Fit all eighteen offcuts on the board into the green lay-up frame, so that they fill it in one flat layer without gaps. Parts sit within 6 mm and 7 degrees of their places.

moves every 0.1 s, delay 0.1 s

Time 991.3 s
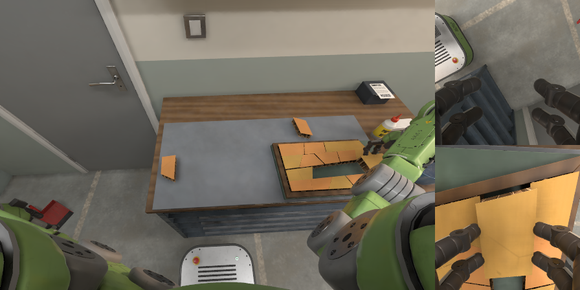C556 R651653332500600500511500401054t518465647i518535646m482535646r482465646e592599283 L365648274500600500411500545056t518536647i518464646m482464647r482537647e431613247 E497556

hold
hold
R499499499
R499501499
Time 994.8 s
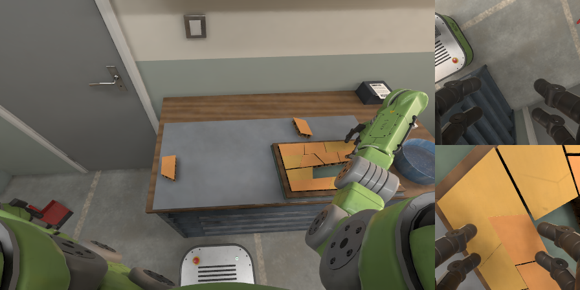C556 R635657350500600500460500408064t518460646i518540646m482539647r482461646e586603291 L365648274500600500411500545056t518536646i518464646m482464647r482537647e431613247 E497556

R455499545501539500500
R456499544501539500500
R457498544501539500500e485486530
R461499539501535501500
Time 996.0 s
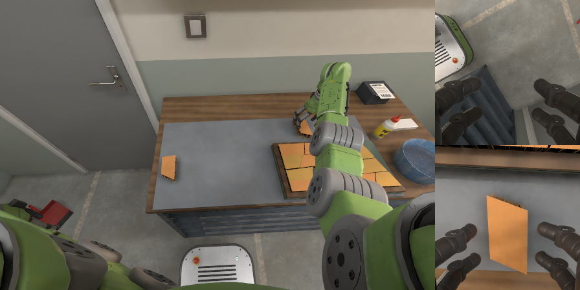C556 R602659386500600500401500488064t518460646i518540646m482540647r482461646e574596314 L365648274500600500411500545056t518536646i518464646m482464647r482537647e431613247 E497556

hold
hold
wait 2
R499498498
hold
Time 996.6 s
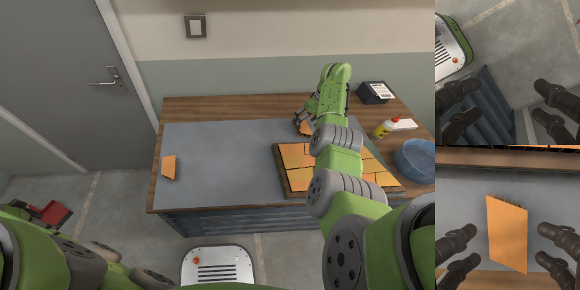C556 R602660386500600500401500488064t518460646i518540646m482540647r482461646e574596313 L365648274500600500411500545056t518536647i518464646m482464647r482537647e431613247 E497556

hold
R500500498
hold
R500502498
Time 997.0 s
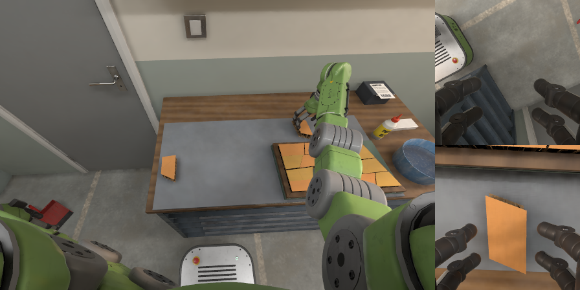C556 R601660385500600500401500488064t518460646i518540646m482540647r482461646e573597313 L365648274500600500411500545056t518536646i518464646m482464647r482537647e431613247 E497556

R500505499
R500510499
R500513499
R500513498t500501500i500499500m500499499r500501500
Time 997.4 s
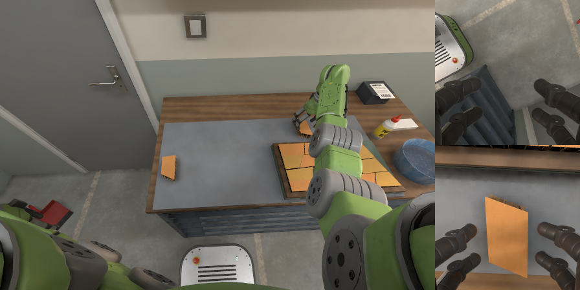C556 R601663385500600500401500488064t518460646i518540646m482540647r482461646e574597313 L365648274500600500411500545056t518536646i518464646m482464647r482537647e431613247 E497556

R500509498t500505500i500493500m500493499r500507500
R500505498t500502500i500498500m500498500r500502500
R500502499t500502500i500497500m500497500r500503500
Rt500501500m500501500r500499500
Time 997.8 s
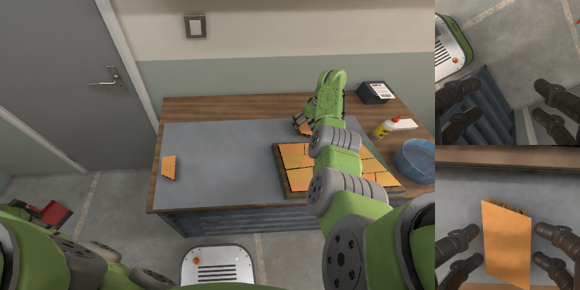C556 R602667385500600500401500488058t518463646i518536646m482536646r482464646e574598313 L365648274500600500411500545056t518536646i518464646m482464647r482537647e431613247 E497556

hold
Rt500505500i500495500m500495500r500505500
Rm500495500r500505500
Rt500505500i500495500
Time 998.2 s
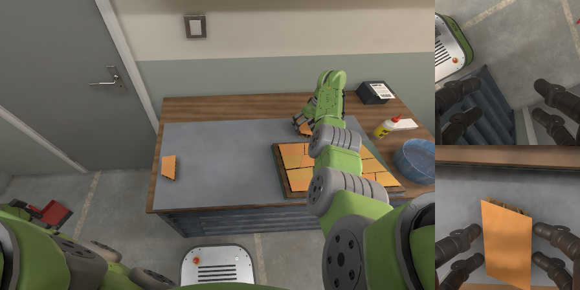C556 R602667385500600500401500488050t518467646i518533646m482533646r482467646e574598313 L365648274500600500411500545056t518536646i518464646m482464647r482537647e431613247 E497556

Rt500505500i500495500m500500501r500499500
Rt500502500m500496500r500504500
Rt500505499i500491498m500489498r500510498
Rt500509498i500486497m500484496r500515497
Rm500486497
hold
R500495498
R500489498t500509498
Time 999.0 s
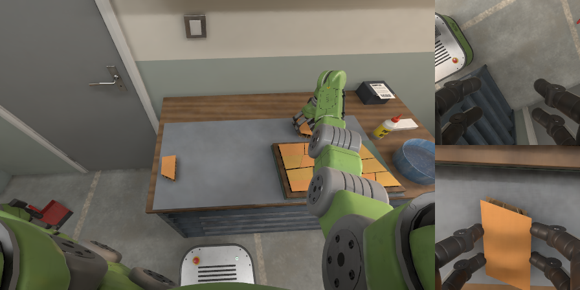C556 R602667385500600500401500488047t518469647i518531646m482532646r482468646e574598313 L365648274500600500411500545056t518536646i518464646m482464647r482537647e431613247 E497556

R500479499
R500467499500501500500
R499467494500504500500
R500478487499508500500
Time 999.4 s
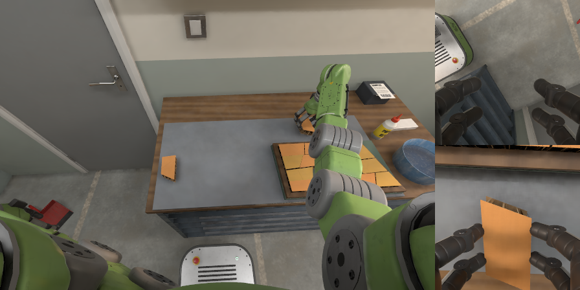C556 R602657385500600501401501490047t518469647i518531646m482532646r482468646e573597312 L365648274500600500411500545056t518536647i518464646m482464647r482537647e431613247 E497556

R501489476499516501500
R502496464500527501500
R503500451500536500500
R503500443499542500500
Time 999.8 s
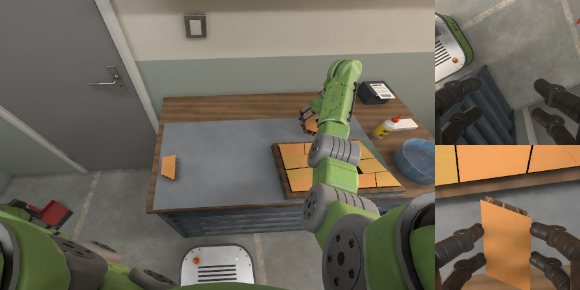C556 R602652374500600501402500519047t518469647i518531646m482532646r482468646e572607301 L365648274500600500411500545056t518536647i518464646m482464647r482537647e431613247 E497556

R503500439499545501500
R503501438499547501500
R503501439498547501500
R503501441498545501500
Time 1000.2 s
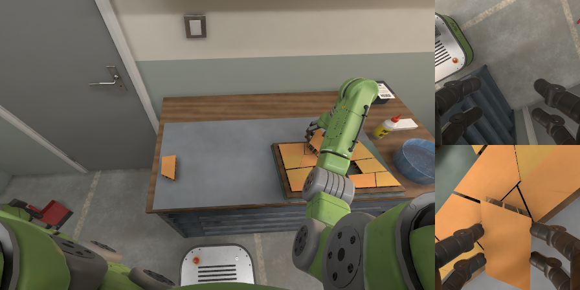C556 R603652353501600502427499568047t518469647i518531646m482532646r482468646e569616287 L365648274500600500411500545056t518536647i518464646m482464647r482537647e431613247 E497556

R503501447498541501500
R503501455498534501500
R503500468498524501500
R502501482499513501500
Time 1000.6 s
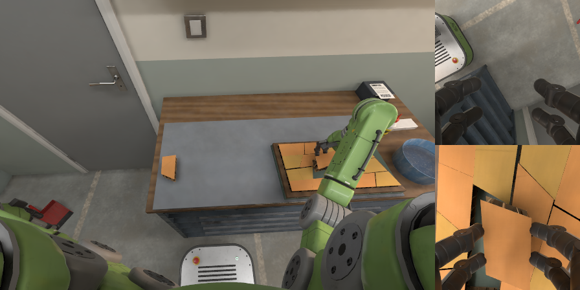C556 R604652330500600501481499598046t518469647i518531646m482532646r482468646e564618269 L365648275500600500411500545056t518536646i518464646m482464647r482537647e431613247 E497556

R501501492499506500500
hold
hold
hold
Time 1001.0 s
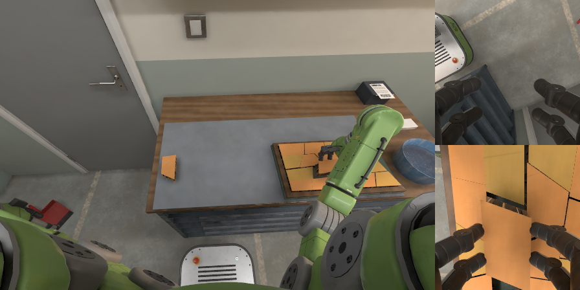C556 R604653327500600500489500599046t518469647i518531646m482532646r482468646e563618268 L365648275500600500411500545056t518536646i518464646m482464647r482537647e431613247 E497556

hold
R501500499
R501502499
R501503500e500499500
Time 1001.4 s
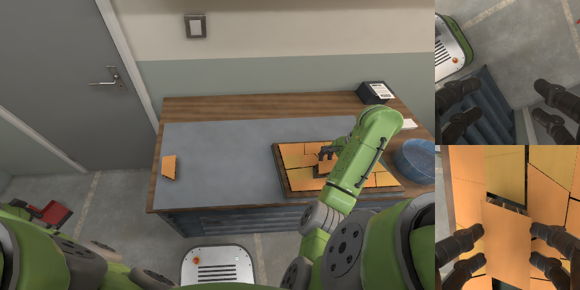C556 R604653327500600500489500599046t518469647i518531646m482532646r482468646e563618268 L365648275500600500411500545056t518536647i518464646m482464647r482537647e431613247 E497556

R501505499e499499499
R500510499e499503498
R500515498e498506497
R498513499e497505496
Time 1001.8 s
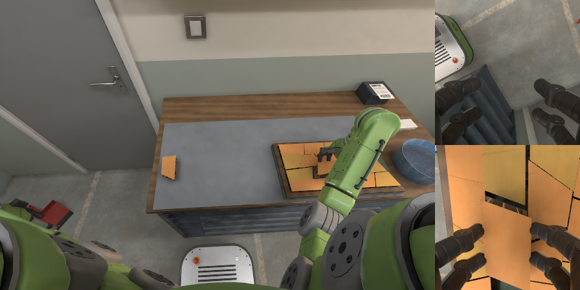C556 R605656327500600500489500599047t518469647i518531646m482532646r482468646e563619267 L365648275500600500411500545056t518536647i518464646m482464647r482537647e431614247 E497556

R497510498e497503496
R497506499e497502497
R498503499t500507498i500490498m500490498r500510498e498501498
Rt500502500i500497500m500497500r500504500e499500499
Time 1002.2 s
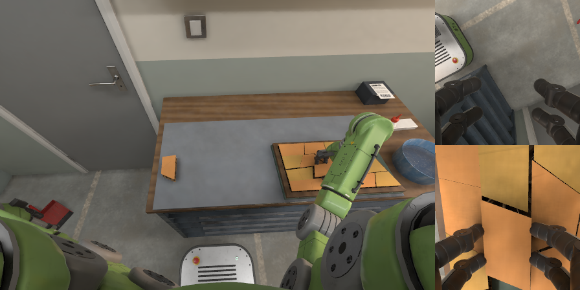C556 R604660327500600500489500599046t518469647i518531646m482532646r482468646e562620266 L365648275500600500411500545056t518536646i518464646m482464647r482537647e431614247 E497556

Rt500499500i500501500m500501500r500499500
Rt500499500i500501500m500501500r500499500
Rt500498500i500502500m500502500r500498500
R500500499t500498500i500502500m500502500r500498500
Rt500495500i500505500m500505500r500495500
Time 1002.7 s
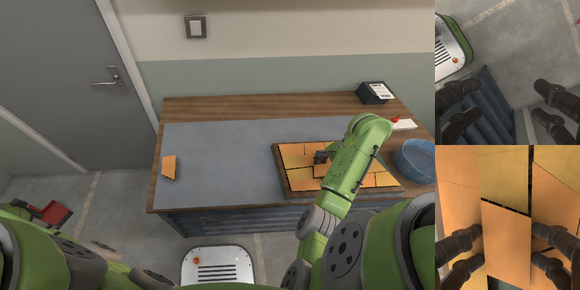C556 R603661327500600500489500599051t518466647i518533647m482534647r482466647e562620266 L365648275500600500411500545056t518536647i518464646m482464647r482537647e431614247 E497556

Rt500496500i500506500
Ri500506500
Ri500505500
hold
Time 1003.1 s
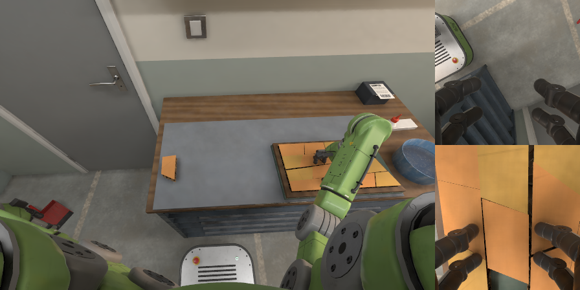C556 R603661327500600500489500599059t518462647i518538646m482537647r482462647e562620266 L365648275500600500411500545056t518536646i518464646m482464647r482537647e431614247 E497556

hold
Ri500499500
Ri500498500m500502500
hold
R500501499i500498500
Rm500499500
Ri500498500m500499500
hold
R500500499
R500497499
